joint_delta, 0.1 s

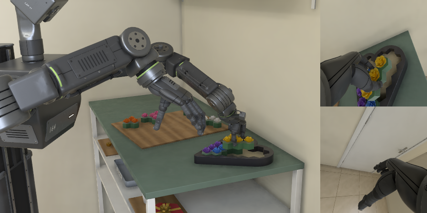R joints 114 57 -92 112 -101 81 -124, 524 -219 308, 0 0 -100, 100 0 0, 81, tips 13 -10 103, 18 89 104, 3 89 105, -11 90 102, -24 88 86. L joints 97 35 -118 77 65 -80 113, 622 304 78, 0 1 -100, -43 -90 -1, 18, tips 13 -18 104, 12 -60 105, 5 -38 52, -9 -36 47, -19 -35 42. Torso joints 679. Base. Camera 699 -1039 603, -24 93 -28, 97 24 -4

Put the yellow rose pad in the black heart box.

R499500500501499499501500 L508482467494503509504485t502481495i503518495m500500500r500500500l500500500 T501 B500500500
